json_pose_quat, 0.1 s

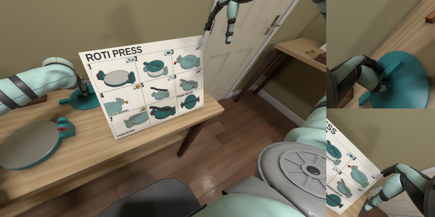R 458 -352 306, 0 0 -100, 100 0 0, 81, tips 13 -10 103, 18 89 104, 3 89 105. L 646 116 24, -1 0 -100, -100 -9 0, 32, tips 12 -17 104, 18 -62 106, 4 -62 105. Base. Camera 158 -34 438, 54 -29 -79, -39 -92 7
{"right": {"position": [0.458, -0.352, 0.306], "rotation": [0.002, -0.707, -0.707, 0.000], "gripper": 0.081, "thumb": [0.013, -0.010, 0.103], "index": [0.018, 0.089, 0.104], "middle": [0.003, 0.089, 0.105]}, "left": {"position": [0.646, 0.116, 0.024], "rotation": [0.001, 0.737, -0.675, -0.002], "gripper": 0.032, "thumb": [0.012, -0.017, 0.104], "index": [0.018, -0.062, 0.106], "middle": [0.004, -0.062, 0.105]}, "base": [0.000, 0.000, 0.000]}

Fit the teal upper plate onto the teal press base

{"right": {"position": [0.458, -0.351, 0.306]}, "left": {"position": [0.645, 0.116, 0.023], "rotation": [0.001, 0.737, -0.676, -0.002], "gripper": 0.030, "thumb": [0.012, -0.019, 0.104], "index": [0.018, -0.058, 0.105], "middle": [0.004, -0.059, 0.105]}}
